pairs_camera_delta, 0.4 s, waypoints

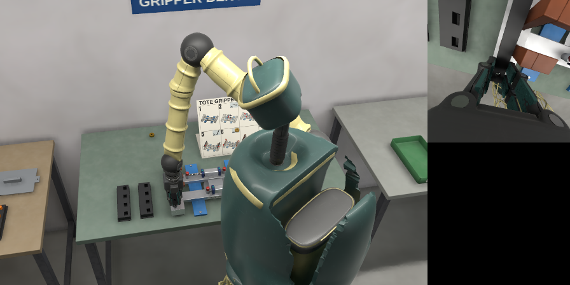R -172 245 1881, -2 72 69, 98 -12 15, 24. Base. Camera 1568, 2 -73 -68

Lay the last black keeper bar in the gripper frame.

position x=+0 y=+2 z=+4 rotation rx=+0.4 ry=-0.1 rz=+0.1 grip=-10 | base forward=+0 left=+0 turn_left=+0.0
